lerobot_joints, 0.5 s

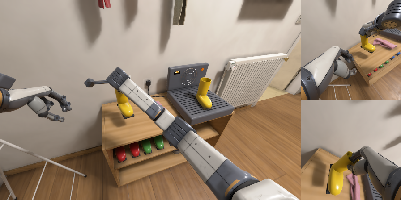R joints 67 3 -40 71 4 -81 42, 656 -51 242, 35 -6 -94, 93 -13 35, 0, tips 15 41 123, 23 54 125, 9 53 124, -10 43 56, -22 41 51. L joints 55 30 -7 110 58 -105 29, 482 151 299, 7 -36 -93, -97 20 -15, 27, tips 15 -26 124, 24 -68 126, 6 -68 125, -10 -40 66, -22 -39 60. Torso joints 310. Head -19 36. Camera 123 -28 557, 77 -26 -59, -32 -95 0
{"right_j1.pos": 67.4, "right_j2.pos": 3.4, "right_j3.pos": -39.8, "right_j4.pos": 71.3, "right_j5.pos": 3.6, "right_j6.pos": -81.3, "right_j7.pos": 42.0, "right_grip.pos": 0, "right_thumb_x.pos": 15.0, "right_thumb_y.pos": 41.3, "right_thumb_z.pos": 123.1, "right_index_x.pos": 22.7, "right_index_y.pos": 53.5, "right_index_z.pos": 124.9, "right_middle_x.pos": 9.1, "right_middle_y.pos": 52.9, "right_middle_z.pos": 124.4, "right_ring_x.pos": -9.9, "right_ring_y.pos": 42.6, "right_ring_z.pos": 55.8, "right_little_x.pos": -22.1, "right_little_y.pos": 41.5, "right_little_z.pos": 50.6, "left_j1.pos": 55.0, "left_j2.pos": 30.0, "left_j3.pos": -7.4, "left_j4.pos": 109.8, "left_j5.pos": 57.5, "left_j6.pos": -104.8, "left_j7.pos": 28.7, "left_grip.pos": 28, "left_thumb_x.pos": 15.0, "left_thumb_y.pos": -25.9, "left_thumb_z.pos": 124.4, "left_index_x.pos": 23.6, "left_index_y.pos": -68.0, "left_index_z.pos": 125.5, "left_middle_x.pos": 6.0, "left_middle_y.pos": -67.7, "left_middle_z.pos": 124.9, "left_ring_x.pos": -9.9, "left_ring_y.pos": -39.9, "left_ring_z.pos": 66.0, "left_little_x.pos": -21.7, "left_little_y.pos": -38.9, "left_little_z.pos": 59.7, "t1.pos": 309.6, "pan.pos": -18.7, "tilt.pos": 35.9}

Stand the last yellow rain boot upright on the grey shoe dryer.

{"right_j1.pos": 66.6, "right_j2.pos": 10.5, "right_j3.pos": -38.2, "right_j4.pos": 75.6, "right_j5.pos": 6.5, "right_j6.pos": -82.4, "right_j7.pos": 40.9, "right_grip.pos": 0, "right_thumb_x.pos": 18.4, "right_thumb_y.pos": 67.6, "right_thumb_z.pos": 110.2, "right_index_x.pos": 20.4, "right_index_y.pos": 40.3, "right_index_z.pos": 118.9, "right_middle_x.pos": 5.4, "right_middle_y.pos": 41.5, "right_middle_z.pos": 117.9, "right_ring_x.pos": -10.0, "right_ring_y.pos": 43.6, "right_ring_z.pos": 55.4, "right_little_x.pos": -21.6, "right_little_y.pos": 41.1, "right_little_z.pos": 51.2, "left_j1.pos": 55.1, "left_j2.pos": 30.0, "left_j3.pos": -7.4, "left_j4.pos": 109.8, "left_j5.pos": 57.6, "left_j6.pos": -104.9, "left_j7.pos": 28.8, "left_grip.pos": 28, "left_thumb_x.pos": 15.2, "left_thumb_y.pos": -25.8, "left_thumb_z.pos": 124.4, "left_index_x.pos": 23.7, "left_index_y.pos": -67.2, "left_index_z.pos": 125.6, "left_middle_x.pos": 6.0, "left_middle_y.pos": -67.1, "left_middle_z.pos": 125.3, "left_ring_x.pos": -10.0, "left_ring_y.pos": -40.0, "left_ring_z.pos": 65.4, "left_little_x.pos": -21.5, "left_little_y.pos": -38.8, "left_little_z.pos": 59.8, "t1.pos": 309.0, "pan.pos": -18.7, "tilt.pos": 35.9}
